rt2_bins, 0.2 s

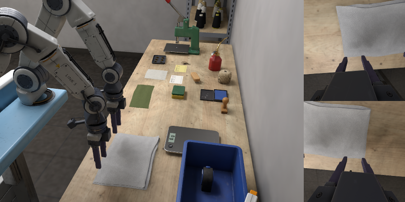R 600 5 975, 0 0 -100, 1 -100 0, 46. L 597 198 976, 0 0 -100, 1 -100 0, 44. Camera 903 -640 1651, -16 83 -53, 98 19 0

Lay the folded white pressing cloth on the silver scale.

0 129 127 113 128 128 128 108 129 127 113 128 128 128 114
